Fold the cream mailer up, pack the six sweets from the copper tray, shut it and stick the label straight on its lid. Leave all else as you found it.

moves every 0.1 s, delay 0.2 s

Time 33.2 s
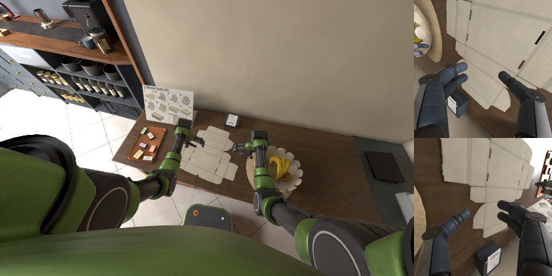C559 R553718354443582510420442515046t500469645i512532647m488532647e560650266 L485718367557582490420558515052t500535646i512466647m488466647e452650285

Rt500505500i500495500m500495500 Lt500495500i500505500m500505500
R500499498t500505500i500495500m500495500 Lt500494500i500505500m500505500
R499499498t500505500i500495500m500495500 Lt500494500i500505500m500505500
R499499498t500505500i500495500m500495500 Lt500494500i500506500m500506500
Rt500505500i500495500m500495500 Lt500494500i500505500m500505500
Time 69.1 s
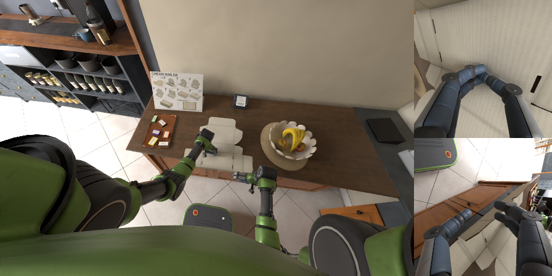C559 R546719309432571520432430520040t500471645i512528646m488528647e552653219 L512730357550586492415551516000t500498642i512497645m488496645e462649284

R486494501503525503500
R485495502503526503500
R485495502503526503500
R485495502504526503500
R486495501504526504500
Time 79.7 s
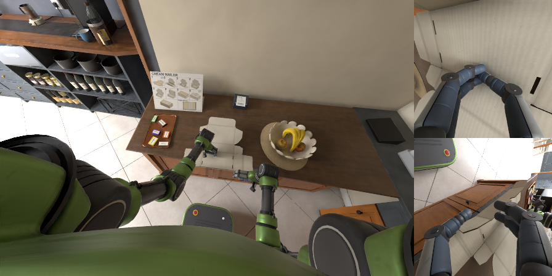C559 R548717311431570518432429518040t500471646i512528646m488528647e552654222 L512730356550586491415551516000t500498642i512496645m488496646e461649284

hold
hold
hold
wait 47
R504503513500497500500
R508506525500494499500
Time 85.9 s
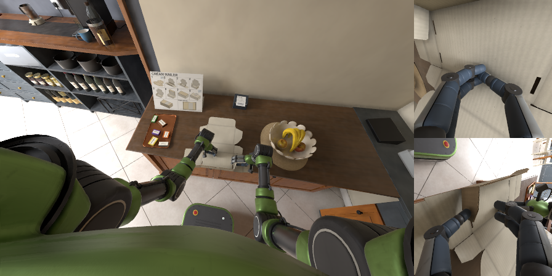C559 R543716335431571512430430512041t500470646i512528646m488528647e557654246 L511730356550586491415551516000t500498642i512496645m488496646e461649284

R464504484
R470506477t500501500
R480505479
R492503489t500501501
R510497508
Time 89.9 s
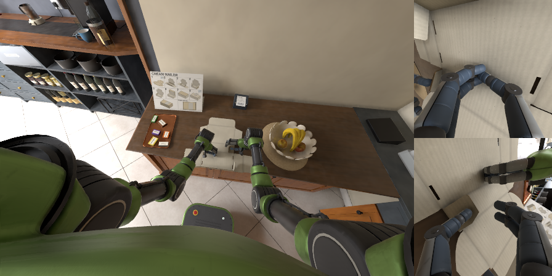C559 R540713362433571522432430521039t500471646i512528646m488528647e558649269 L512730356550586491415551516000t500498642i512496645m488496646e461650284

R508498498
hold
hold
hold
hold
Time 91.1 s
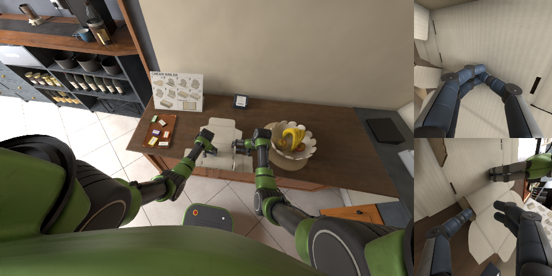C559 R548709359433571521432430521035t500473646i512525646m488526647e560650267 L511730356550586491415551516000t500498642i512496645m488496646e461650284

R463506471489486489500t500505500i500495500m500495500
R458516470488484488500t500506500i500495500m500495500
R457522470488484488500t500506500i500495500m500495500
R459528471489485489500t500506500i500495500m500495500
R468539477492489491500t500506500i500495500m500495500
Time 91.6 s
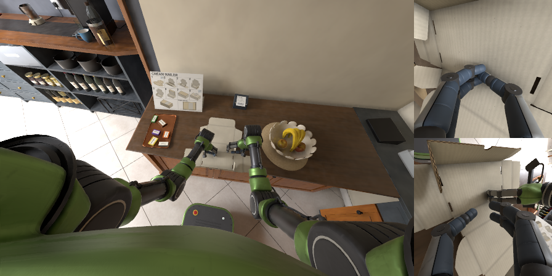C559 R535707348443582499419444516017t500483646i512517647m488518647e555650265 L512730356550586491415551516000t500498642i512496645m488496646e461649284

R477549484495493494500t500506500i500495500m500495500
R487550491t500506500i500495500m500495500
R493543495t500506500i500495500m500495500
R497533498i500495500m500495500
R498525500i500495500m500495500
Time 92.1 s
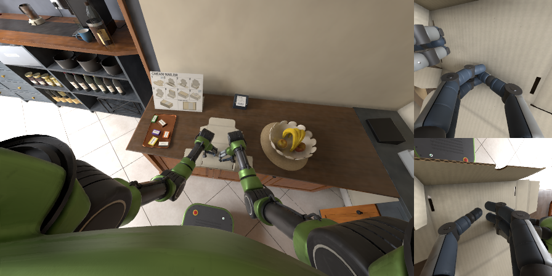C559 R526724341451586487413452511001t500492646i512510647m488510647e551649268 L512730356550586491415551516000t500498642i512496645m488495646e462649284

R499516500i500499500m500499500
Rt500506497i500494497m500494497
R499508499500500500500t500514492i500485493m500485493
Rt500522484i500477487m500476487
Rt500523483i500477487m500475487
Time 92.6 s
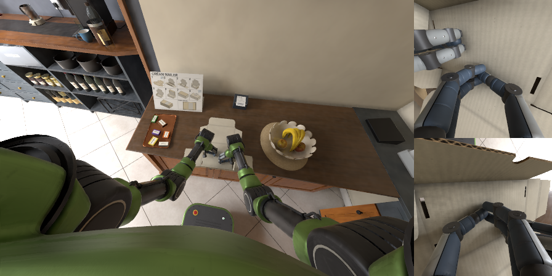C559 R525730342450586488413451511000t500501643i512506646m488508646e551649270 L512730357550586492415551516000t500498642i512496645m488496646e462649285

Rt500520486m500476488
Rt500518487i500481489
Rm500477489
hold
Rt500517488
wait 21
R502506499
hold
hold
hold
hold
hold
hold
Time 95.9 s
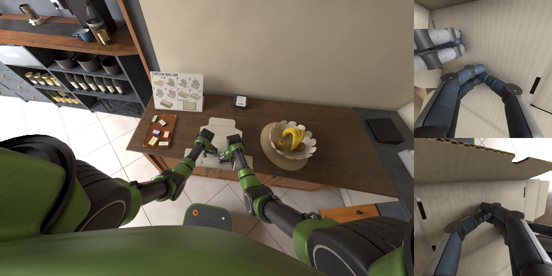C559 R525730342450586488414451510000t500506639i512503644m488507645e551649269 L512730357550586492415551516000t500498642i512496645m488495646e462649285

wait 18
R501506497499502499500 L500508496499501501500
R501506495499504499500 L501508495499503501500
R500506493499505499500 L501508493499504501500
R500506491498505499500 L501508492500505501500
R500506491 L501508491
hold
hold
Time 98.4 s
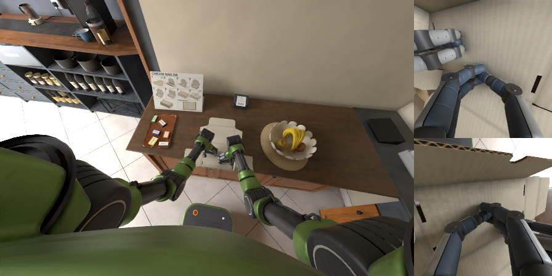C559 R525730340449586491414451515000t500506639i512503644m488506644e551650266 L512730355550586490416551520000t500498642i512496645m488496645e462650283

hold
R501506493
hold
hold
hold
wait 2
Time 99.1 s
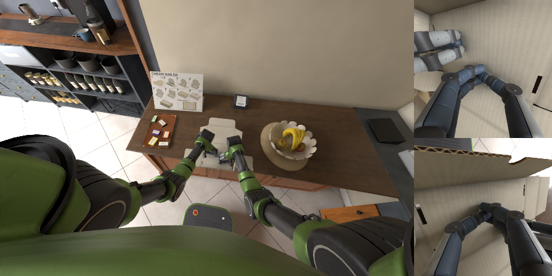C559 R525730340449586491414451515000t500505640i512503644m488506644e551650266 L512730355550586490416551520000t500498642i512496645m488496645e462650283

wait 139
L493489494499499500500
L486471494498496498500t500505501i500498500m500498500
L477455496499491495500t500517503i500488501m500488501
L470448500499486491500t500525503i500478501m500478501
L461456501498484489500t500524503i500477501m500477501
L454467504498485488500t500517500i500485500
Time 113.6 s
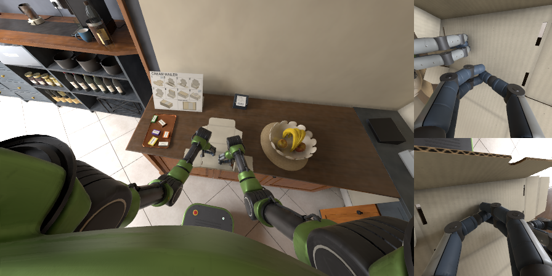C559 R524729340449586491414451515000t500506639i512503644m488506644e551650265 L506719353554584493417554513008t500512645i512487646m488486646e457652276

L448484508499488488500t500509500i500493500
L444499512500492489500
L441511515500494491500
L443516519500495492500
L458520530
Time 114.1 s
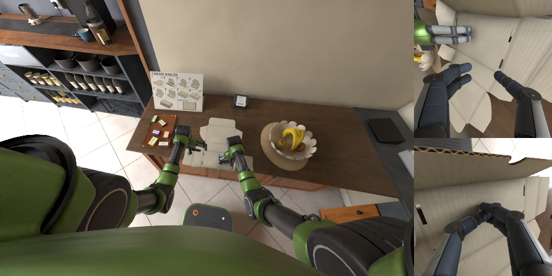C559 R525729340449586491414451515000t500506639i512503644m488506644e551650265 L489712357566575501425566500039t500529645i512472646m488472646e451653271

L476523543500498497500
L493526553
L503526554
L515518538
L525509518
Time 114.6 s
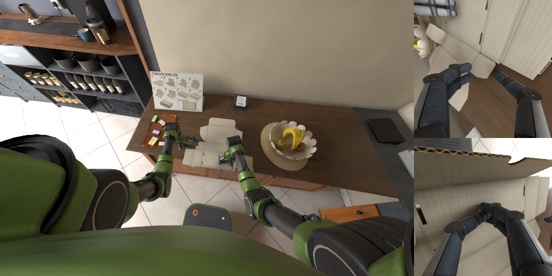C559 R525729340449586491414451515000t500505639i512503644m488506644e552650265 L476721372571570502430571497040t500529645i512472646m488472646e448651284

L533503501
L533498493
L522491486
L509482481
L504475478
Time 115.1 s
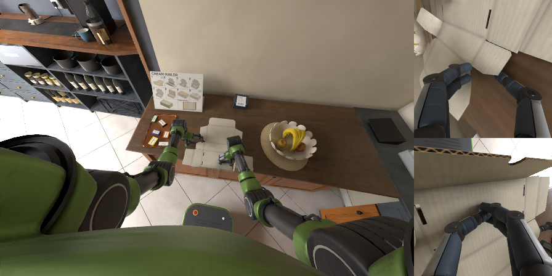C559 R525729340449586491414451515000t500506639i512503644m488506644e551650265 L486724377570571503429571497040t500529645i512472646m488472646e451647294

L509471477
L519473479
L528476482
L534485486
L539493490t500498500
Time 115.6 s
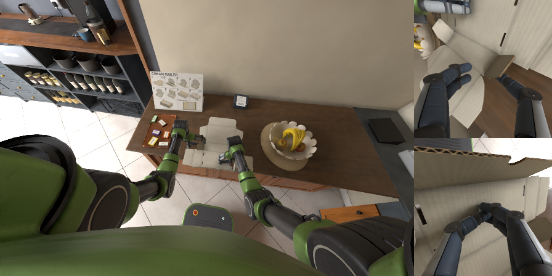C559 R525729340449586491414451515000t500505639i512503644m488506644e552650265 L491714369570571503429570497041t500531646i512472646m488472646e452651283

L540503495
L539511500t500497500
L535519505
L529524509
L519520508
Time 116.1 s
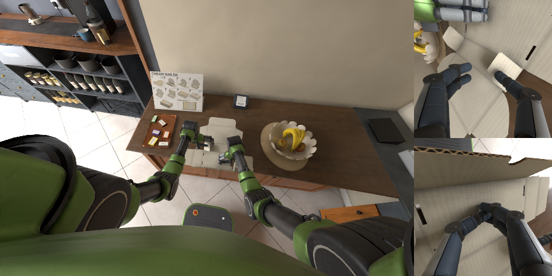C559 R525729340449586491414451515000t500506639i512503644m488506644e551650265 L505714367570571503429570497040t500529646i512472646m488472646e455650283

L508509504
L491491496
L475476490t500501500
L460473490
L451478491t500502500
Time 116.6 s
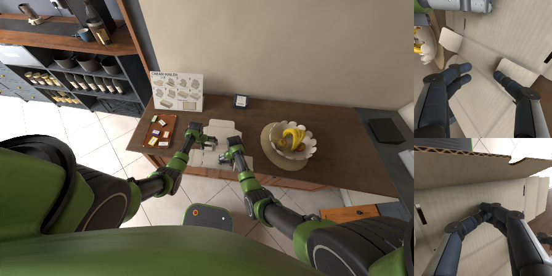C559 R524729339449586491414451515000t500506639i512503644m488506644e551650265 L508717369570571503429570497038t500527645i512472646m488472646e456649286

L451483482
L456484468
L461483456
L465483451
L472486447500502500500
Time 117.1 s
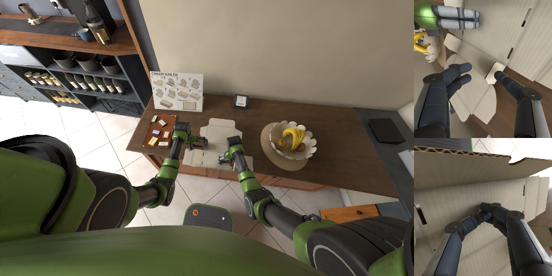C559 R525729339449586491414451515000t500506639i512503644m488506644e551650265 L491710362571571503429571497040t500529646i512472646m488472646e451652277

L479491444500504500500
L485496440500507500500
L489498438500508500500
L491501437500509500500
L494505439500508500500
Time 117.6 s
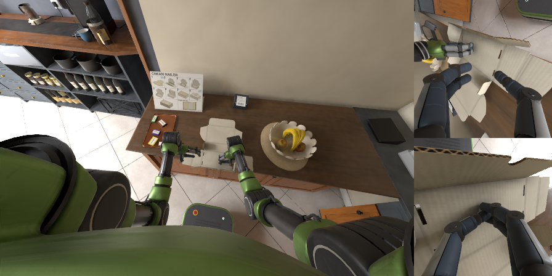C559 R525729340449586491414451515000t500506639i512503644m488506644e551650265 L480705338570571500429570501040t500529646i512472646m488472646e447655252

L497522451499506500500
L501538468499504500500
L506545491
L508540511
L506523527
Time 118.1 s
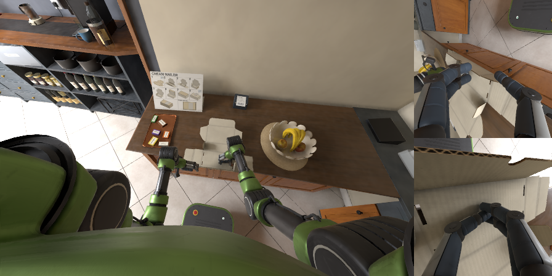C559 R525729340449586491414451515000t500506639i512503644m488506644e551650266 L479713321570571494429571506040t500529646i512472646m488472646e446653238

L504506536
L506494540
L512489539m500501500
L522489534
L530489528
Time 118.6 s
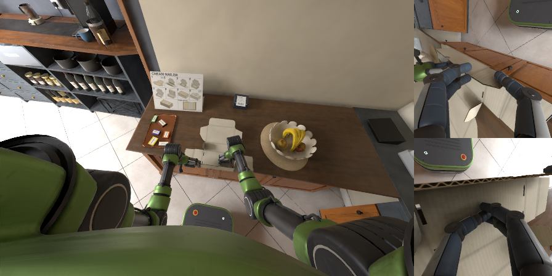C559 R525729340449586491414451515000t500506639i512503644m488506644e551650266 L482719333570571493430571506040t500529646i512472646m488472646e447655251

L537492518t500499500
L541494507
L542498495
L539500487t500497499
L527502487
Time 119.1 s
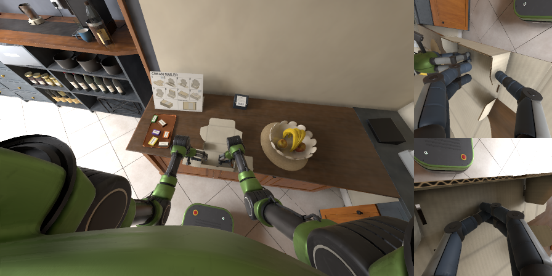C559 R525729340449586491414451515000t500506639i512503644m488506644e551650265 L494716340570571493429570506041t500531646i512472646m488472646e448655259

L515501491
Lt500499500
hold
hold
hold
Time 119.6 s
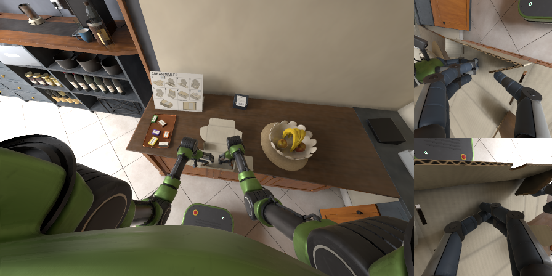C559 R525729340449586491414451515000t500506639i512503644m488506644e551650265 L502716337570571493429570507039t500528645i512472646m488472646e448655258

hold
Lt500500501
L501500498
hold
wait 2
Lt500501500
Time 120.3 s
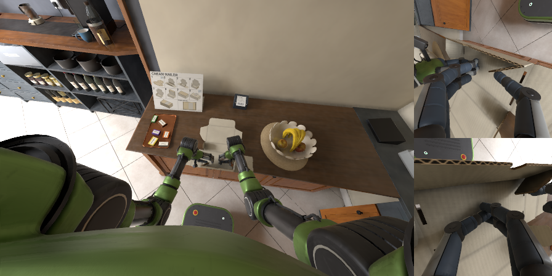C559 R525729340449586491414451515000t500506639i512503644m488506644e551650265 L503716337570571493429570507039t500528646i512472646m488472646e448655258

hold
L501500497
L506503487
L511506477
L510506477t500500499
L505504487
L495498508
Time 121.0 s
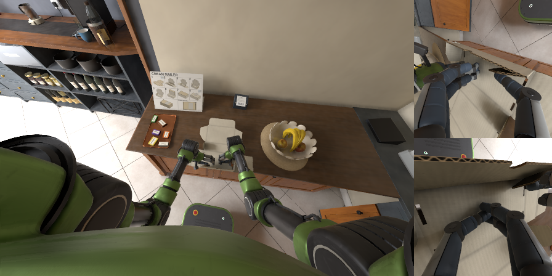C559 R525729340449586491414451515000t500506639i512503644m488506644e551650265 L504717333570571493429570507040t500529646i512472646m488472646e448655256

L484494524
L471492529t500501500
L462493524
L459496506
L462498488
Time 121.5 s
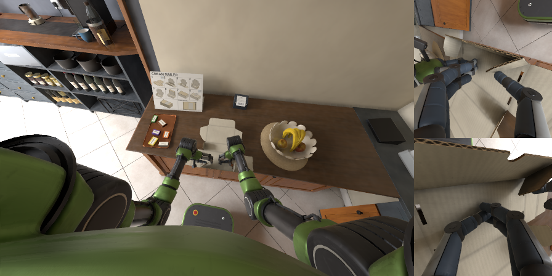C559 R525729340449586491414451515000t500506639i512503644m488506644e551650265 L498716338570571493430571507040t500529645i512472646m488472646e448655258

L472498469500497500500
L483498457500493500500
L496497453500487500500
L506498456500482500500
L522499470500479500500
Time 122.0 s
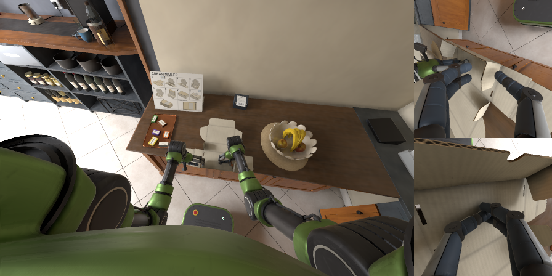C559 R525729340449586491414451515000t500506639i512503644m488506644e551650265 L487715328571571498429571502040t500530645i512472646m488472646e446654245

L532500485500479500500
L530500500500484500500
L519501509
L509500514
L503500515
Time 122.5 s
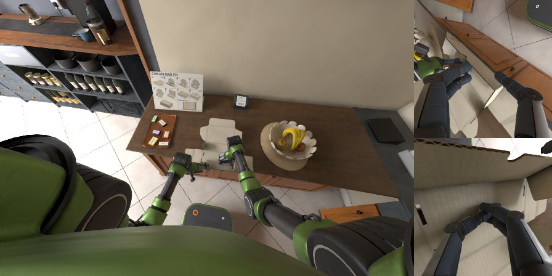C559 R525729340449586491414451515000t500506639i512503644m488506644e551650266 L496715322569571514430570486040t500530645i512472646m488472646e441652236

L502500515
L502500515
L502500511t500499500
L500500506t500499501
L494500495
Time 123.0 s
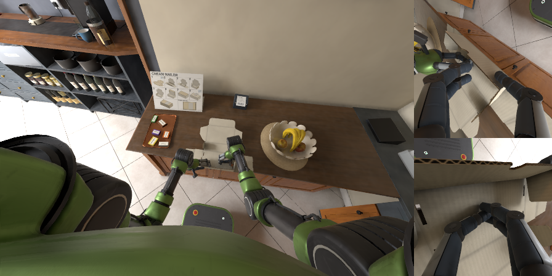C559 R525729340449586491414451515000t500506639i512503644m488506644e551650266 L497716329569571515431571484040t500529645i512472646m488472646e443654242

L489500486
L489499485
hold
hold
hold
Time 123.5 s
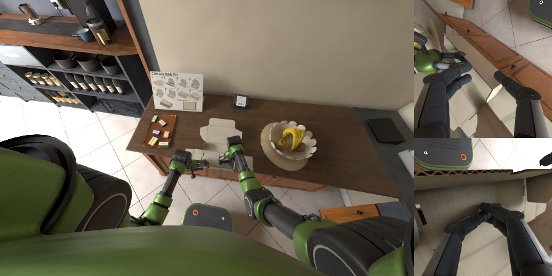C559 R525729340449586491414451515000t500506639i512503644m488506644e551650266 L494715326569571515431571484039t500529646i512472646m488472646e442653239

hold
L481502497501508499500t500494499i500504500m500505500
L462505495501516497500
L445508494501522496500t500494500i500504500
L439510496501523495500t500496500i500504500m500504500
L436511503504517495500i500504500m500504500
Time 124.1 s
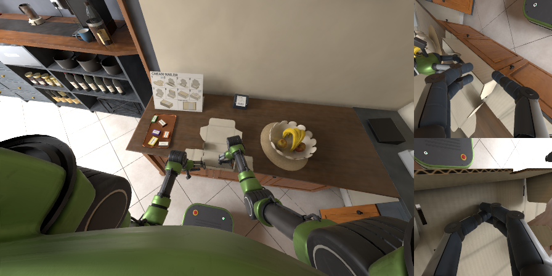C559 R525729340449586491414451515000t500506639i512503644m488506644e551650266 L487716325571570509431572491031t500524645i512475646m488476646e443653238

L435513512506509494500i500504500
L434515519508501493500t500495498i500503499m500503499
L438519525508495492500t500499500i500502500m500501500
L454530531507493492500t500496499i500503499m500503499
L474539533506493493500t500492497i500506498m500507498
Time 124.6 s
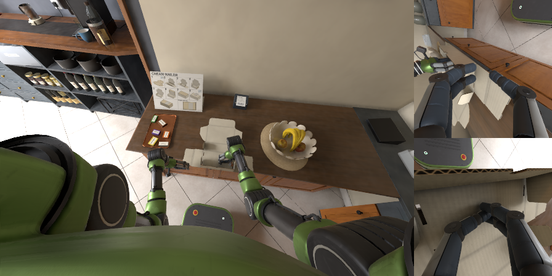C559 R525729340449586491414451515000t500506639i512503644m488506644e551650266 L462721328578562501438578507021t500519644i512480646m488481646e450654244

L497532525504495496500t500502501i500499501m500499501
L512518513i500498502
L522505502m500497501
L525498497i500499500
L521487498
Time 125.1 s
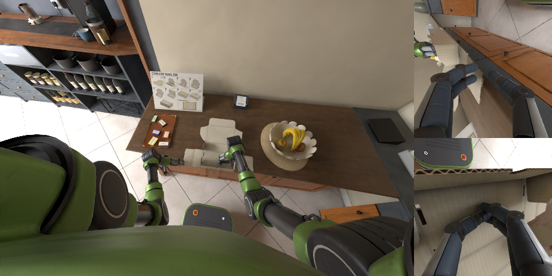C559 R525729340449586491414451515000t500506639i512503644m488505644e552650265 L457732338583556510444582508021t500520645i512481647m488481646e448655255

L514478502
L509475511
L507477520
L508482528
L509486532
